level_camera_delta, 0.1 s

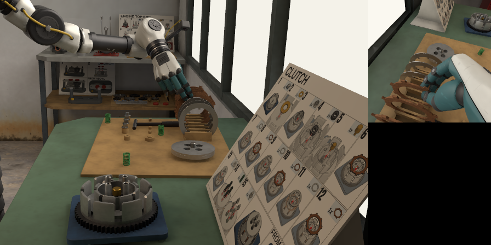R 18 262 1199, 50 87 2, 5 0 -100, 0, tips 15 40 124, 24 53 125, 6 54 125, -10 40 61, -21 40 55. Base. Camera 1175, 1 28 96, 100 -4 0

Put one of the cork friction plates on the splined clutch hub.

R500483500500500500500t502517493i498491496m500492496r500500498l500500499 B500500500
